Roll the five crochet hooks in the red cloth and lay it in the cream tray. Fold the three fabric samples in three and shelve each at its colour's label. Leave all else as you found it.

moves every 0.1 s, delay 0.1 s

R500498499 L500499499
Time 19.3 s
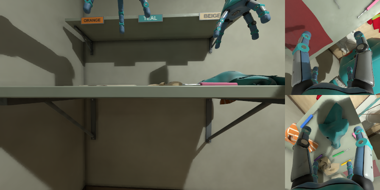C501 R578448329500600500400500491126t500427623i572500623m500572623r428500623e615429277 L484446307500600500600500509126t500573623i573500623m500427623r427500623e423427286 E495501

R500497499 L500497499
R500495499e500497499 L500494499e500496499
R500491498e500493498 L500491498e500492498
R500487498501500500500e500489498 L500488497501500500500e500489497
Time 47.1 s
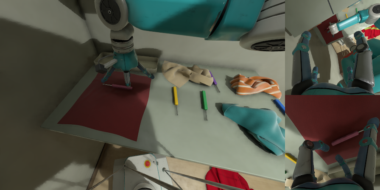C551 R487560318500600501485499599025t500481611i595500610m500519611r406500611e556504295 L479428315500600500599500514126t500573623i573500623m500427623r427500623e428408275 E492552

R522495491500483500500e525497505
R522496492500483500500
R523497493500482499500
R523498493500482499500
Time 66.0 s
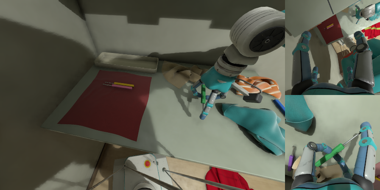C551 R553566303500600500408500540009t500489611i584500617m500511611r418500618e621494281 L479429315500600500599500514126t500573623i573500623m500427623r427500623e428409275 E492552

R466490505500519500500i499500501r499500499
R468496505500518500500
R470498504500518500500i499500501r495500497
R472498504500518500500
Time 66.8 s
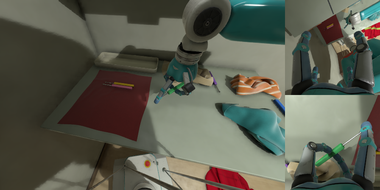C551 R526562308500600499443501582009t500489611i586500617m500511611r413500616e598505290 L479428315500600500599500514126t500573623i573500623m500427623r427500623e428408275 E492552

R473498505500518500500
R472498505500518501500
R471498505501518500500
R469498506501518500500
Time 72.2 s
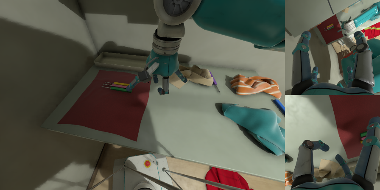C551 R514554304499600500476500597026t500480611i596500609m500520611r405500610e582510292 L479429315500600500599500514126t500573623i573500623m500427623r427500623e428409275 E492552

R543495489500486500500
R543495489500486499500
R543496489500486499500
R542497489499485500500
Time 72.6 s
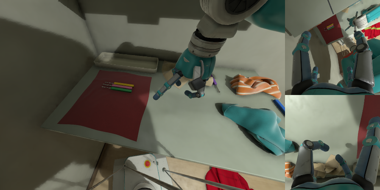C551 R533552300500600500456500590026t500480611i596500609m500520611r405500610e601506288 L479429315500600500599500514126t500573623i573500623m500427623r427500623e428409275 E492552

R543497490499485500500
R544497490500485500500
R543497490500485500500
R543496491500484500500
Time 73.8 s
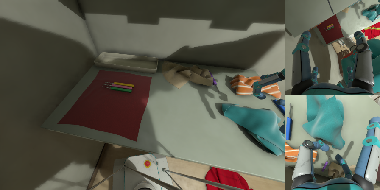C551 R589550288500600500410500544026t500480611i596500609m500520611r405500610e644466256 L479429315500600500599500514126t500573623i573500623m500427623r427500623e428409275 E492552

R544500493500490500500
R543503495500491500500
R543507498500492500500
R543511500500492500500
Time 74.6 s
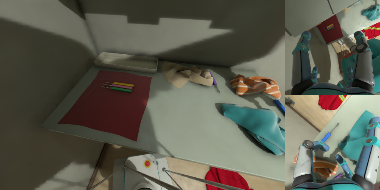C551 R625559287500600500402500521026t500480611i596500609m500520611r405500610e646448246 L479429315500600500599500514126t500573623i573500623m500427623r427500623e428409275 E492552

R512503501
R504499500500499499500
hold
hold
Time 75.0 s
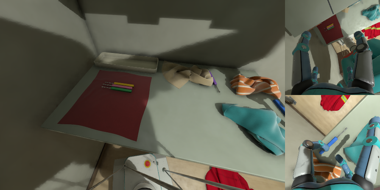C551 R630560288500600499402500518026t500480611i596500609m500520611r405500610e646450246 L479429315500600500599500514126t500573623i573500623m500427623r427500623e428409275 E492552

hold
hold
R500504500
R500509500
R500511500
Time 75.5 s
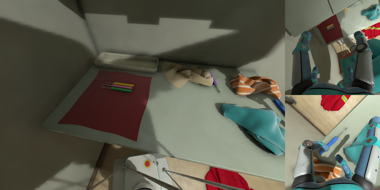C551 R630561288500600500402501518026t500480611i596500609m500520611r405500610e646450246 L479429315500600500599500514126t500573623i573500623m500427623r427500623e428409275 E492552

R501510501
R501510502500499500500
R501510502
R500511502
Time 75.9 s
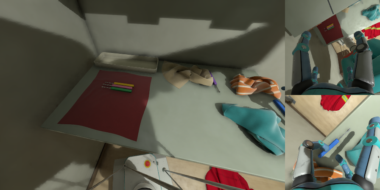C551 R630566288500600499402500518026t500480611i596500609m500520611r405500610e647456247 L479429315500600500599500514126t500573623i573500623m500427623r427500623e428409275 E492552

R500511501
R500510501
R500510501501499500500
R500510501
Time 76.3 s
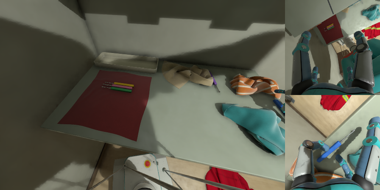C551 R630572289500600499402500517026t500480611i596500609m500520611r405500610e647461248 L479429315500600500599500514126t500573623i573500623m500427623r427500623e428409275 E492552

R500509501
R500505501
hold
hold
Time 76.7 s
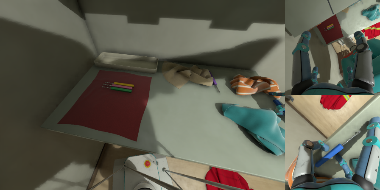C551 R630576290500600500401500517026t500480611i596500609m500520611r405500610e647465248 L479429315500600500599500514126t500573623i573500623m500427623r427500623e428409275 E492552

hold
Rt500505500m500495500
hold
Rm500495500
Rt500504500m500495500
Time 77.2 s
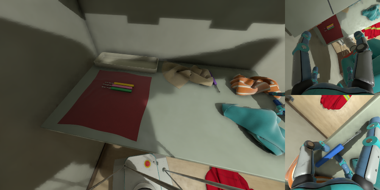C551 R630576290500600500401500517020t500484611i596500609m500517611r405500610e647465248 L479429315500600500599500514126t500573623i573500623m500427623r427500623e428409275 E492552

R500499499t500504500m500495500
Rt500504500m500495500
Rt500504500m500495499
Rt500501499m500497498
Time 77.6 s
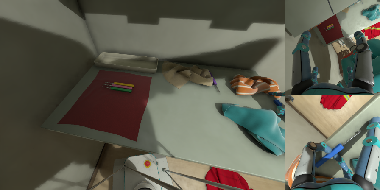C551 R630576290500600500401500517011t500488611i596500609m500512612r405500610e647465248 L479429315500600500599500514126t500573623i573500623m500427623r427500623e428409275 E492552

Rt500503498i497500503m500494496r501500501
Rt500504497i495500504m500493496r504500503
Rr505500504
Ri495500504r506500505
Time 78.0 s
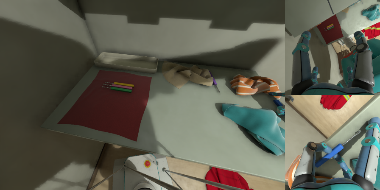C551 R630576290500600500401500517009t500488611i594500610m500511611r406500610e647465248 L479429315500600500599500514126t500573623i573500623m500427623r427500623e428409275 E492552

Ri495500504
Ri495500504
Ri495500504r506500504
R500498499
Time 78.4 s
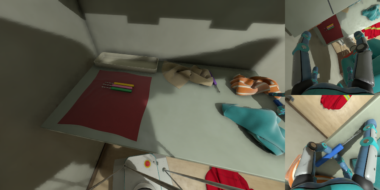C551 R630576290500600500401500517009t500489611i591500613m500511611r408500612e647465248 L479429315500600500599500514126t500573623i573500623m500427623r427500623e428409275 E492552

R500494499i495500504r505500504
R500491500i496500503r505500504
R500490500r506500504
R500489500r502500502
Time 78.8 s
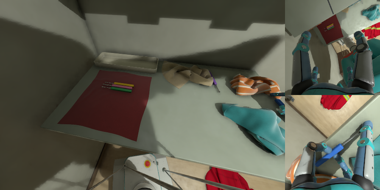C551 R630574290500600500401500517009t500489611i587500616m500511611r412500615e647463248 L479429315500600500599500514126t500573623i573500623m500427623r427500623e428409275 E492552

R500489500
R500490500r501500500
R500494500
hold
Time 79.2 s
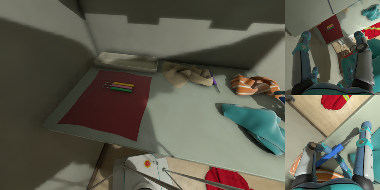C551 R630570290500600500401500517009t500489611i586500617m500511611r415500617e647460248 L479429315500600500599500514126t500573623i573500623m500427623r427500623e428409275 E492552

Rr503500502
Rr504500502
R499495498
R497486496500501500500
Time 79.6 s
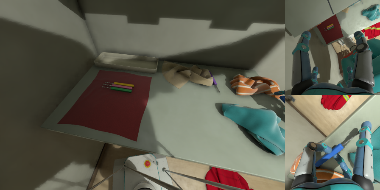C551 R630570290500600500401500517009t500489611i586500617m500511611r419500619e647460248 L479429315500600500599500514126t500573623i573500623m500427623r427500623e428409275 E492552

R494477494500503500500
R488469492500506500500
R479468492500509500500
R468477495500513500500
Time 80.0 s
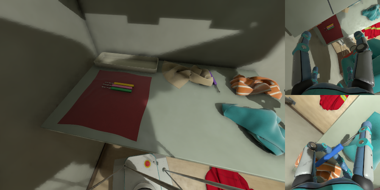C551 R626560287500600500403500523009t500489611i586500617m500511611r421500620e646451246 L479429315500600500599500514126t500573623i573500623m500427623r427500623e428409275 E492552

R460487500500517500500
R457493503499518501500
R456494504500517501500
R455494504500517500500
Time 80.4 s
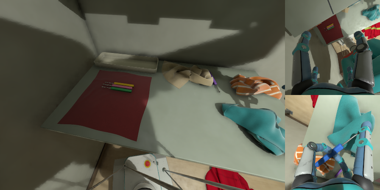C551 R609555288500600500411500546009t500489611i586500617m500511611r421500620e646452248 L479429315500600500599500514126t500573623i573500623m500427623r427500623e428409275 E492552

R455495505500517500500e497530518
R454497506500516500500
R454498507500515500500
R456498508500515500500
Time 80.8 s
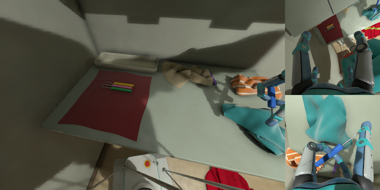C551 R589553290500600500425500566009t500489611i586500617m500511611r421500620e645465255 L479428315500600500599500514126t500573623i573500623m500427623r427500623e428408275 E492552

R457498508500515500500
R457499508500515500500
R457500508500514500500
R457500508500514500500
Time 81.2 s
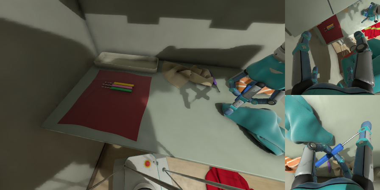C551 R570554294500600500441500581009t500489611i586500617m500511611r421500620e637482266 L479428315500600500599500514126t500573623i573500623m500427623r427500623e428408275 E492552

R457500509500514500500
R456500509500513500500
R457501510501513500500
R458501511501513500500
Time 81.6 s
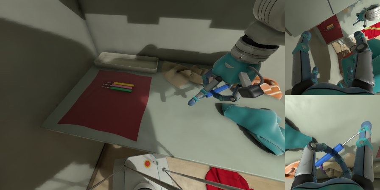C551 R551554298500600499459501591009t500489611i586500617m500511611r421500620e623497277 L479428315500600500599500514126t500573623i573500623m500427623r427500623e428408275 E492552

R458501512500513501500
R458502513500512501500
R458503513500512500500
R459502513500511500500
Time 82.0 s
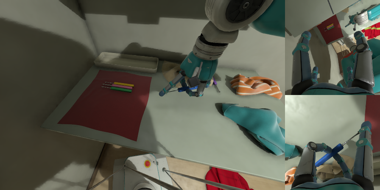C551 R533556304500600499477501597009t500489611i586500617m500511611r421500620e605506286 L479428315500600500599500514126t500573623i573500623m500427623r427500623e428408275 E492552

R459502513501511500500
R458504513501511500500e458504512
R458505514500510500500
R458504514500509501500
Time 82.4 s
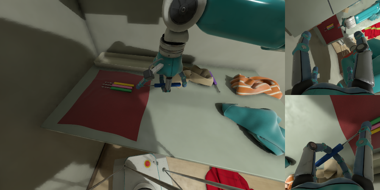C551 R514558310501600500494501600009t500489611i586500617m500511611r421500620e586509291 L479428315500600500599500514126t500573623i573500623m500427623r427500623e428408275 E492552

R457503513501509501500
R457503514501508500500
R458504514501507500500
R460506514500507501500
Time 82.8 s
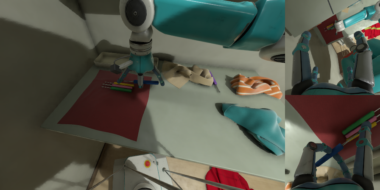C551 R496561316500600500507500600009t500489611i586500617m500511611r421500620e567509294 L479428315500600500599500514126t500573623i573500623m500427623r427500623e428408275 E492552

R462509515500506501500
R463511516501505500500
R465512514501504500500
R472509511501503500500
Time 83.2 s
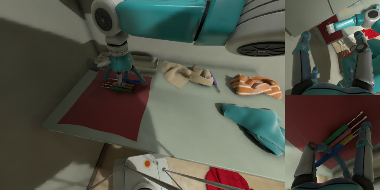C551 R479566323500600499516501599009t500489611i586500617m500511611r421500620e546505292 L479428315500600500599500514126t500573623i573500623m500427623r427500623e428408275 E492552

R482506507501502500500
hold
R499499500
hold
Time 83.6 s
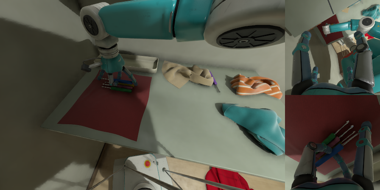C551 R472568325500600500518500598009t500489611i586500617m500511611r421500620e533500289 L479428315500600500599500514126t500573623i573500623m500427623r427500623e429408275 E492552

hold
R500498499
Re500495504
hold
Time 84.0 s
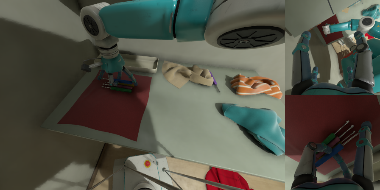C551 R472569325500600500518500598009t500489611i586500617m500511611r421500620e533500289 L479428315500600500599500514126t500573623i573500623m500427623r427500623e428408275 E492552

Re501493505
R500502499
R501505500
R500507499
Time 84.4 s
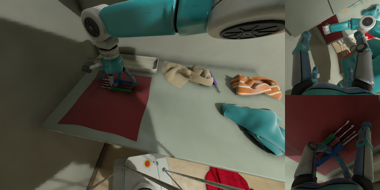C551 R472570325500600500518500598009t500489611i586500617m500511611r421500620e533497291 L479429315500600500599500514126t500573623i573500623m500427623r427500623e428409275 E492552

R500507499
R499504498
R500500499
hold
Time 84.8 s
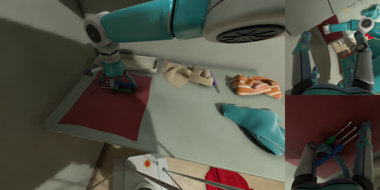C551 R472573325500600500518500598009t500489611i586500617m500511611r421500620e531498289 L479429315500600500599500514126t500573623i573500623m500427623r427500623e428409275 E492552

hold
Rt500502499m500497498
Rt500499500m500499500
Rt500498500m500502500
Rt500497500m500503500
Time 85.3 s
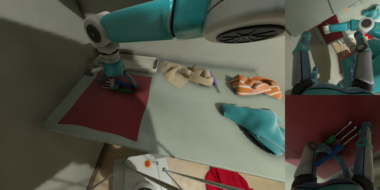C551 R472573325500600500518500598010t500488611i586500617m500511612r421500620e531498289 L479429315500600500599500514126t500573623i573500623m500427623r427500623e428409275 E492552

Rt500496499m500504499
Rm500504500
Rt500498500i504500497m500504500r492500496
Ri507500494r489500493
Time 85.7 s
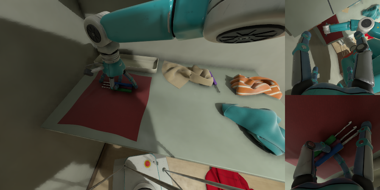C551 R472573325500600500518500598017t500484611i586500617m500514611r421500620e531498289 L479429315500600500599500514126t500573623i573500623m500427623r427500623e428409275 E492552

Rm500501500r489500493
Ri506500495r492500494
Ri506500495r493500494
Rr495500496
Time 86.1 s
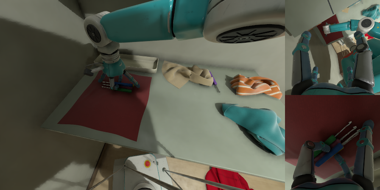C551 R472573325500600500518500598020t500483611i589500614m500517611r409500613e531498289 L479429315500600500599500514126t500573623i573500623m500427623r427500623e428409275 E492552

Ri506500495r496500497
Ri503500497
Ri503500497
Ri502500498
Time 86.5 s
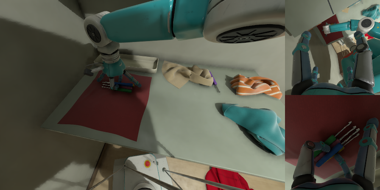C551 R472573325500600500518500598020t500483611i594500610m500517611r404500609e531498289 L479429315500600500599500514126t500573623i573500623m500427623r427500623e428409275 E492552

R500497499t500498500m500502500
R500489499
R502480498t500498500
R513476494500495500500m500502500
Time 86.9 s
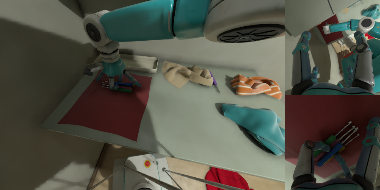C551 R472571325500600500518500598022t500482611i596500609m500518611r404500609e532498290 L479429315500600500599500514126t500573623i573500623m500427623r427500623e428409275 E492552

R527477489499490500500t500499500m500501500
R537482486499487500500e552507516
R540487484500485500500e552505513
R541490483500484500500e550504508
